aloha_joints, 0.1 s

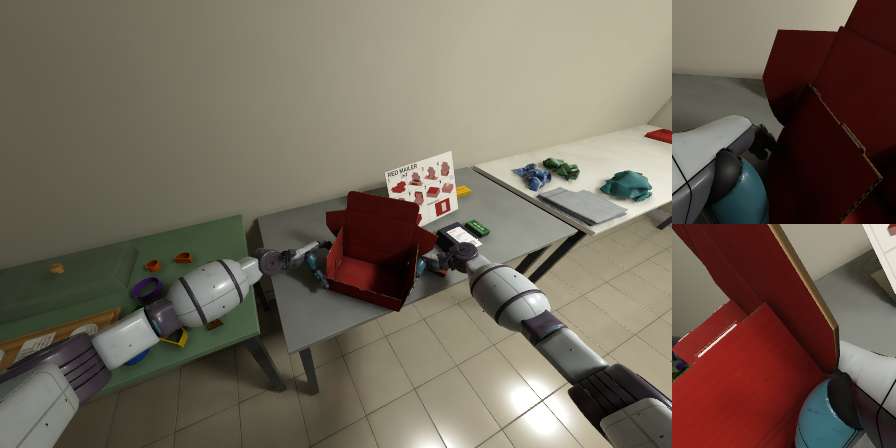R joints 41 40 -34 71 114 -69 -10, 634 -213 819, -51 75 -42, 85 49 -16, 119, tips 16 -12 151, 30 161 129, 6 161 132. L joints 50 41 -60 92 81 -26 33, 676 11 834, -18 -78 -60, -98 19 4, 119, tips 20 32 141, 30 -144 145, 6 -144 147. Torso joints 532. Base. Head 0 42. Camera 158 0 1516, 74 0 -67, 0 -100 0
[0.878, 0.707, -1.050, 1.612, 1.406, -0.454, 0.573, 1.00, 0.020, 0.032, 0.141, 0.030, -0.144, 0.145, 0.006, -0.144, 0.147, 0.709, 0.703, -0.590, 1.247, 1.990, -1.208, -0.168, 1.00, 0.016, -0.012, 0.151, 0.030, 0.161, 0.129, 0.006, 0.161, 0.132, 0.532, 0.000, 0.000, 0.000, -0.002, 0.735]

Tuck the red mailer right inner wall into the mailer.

[0.878, 0.707, -1.049, 1.612, 1.392, -0.454, 0.588, 1.00, 0.021, 0.032, 0.140, 0.030, -0.140, 0.146, 0.006, -0.142, 0.147, 0.715, 0.701, -0.595, 1.244, 1.988, -1.217, -0.171, 1.00, 0.017, -0.010, 0.152, 0.031, 0.159, 0.131, 0.006, 0.161, 0.132, 0.532, 0.000, 0.000, 0.000, -0.002, 0.735]
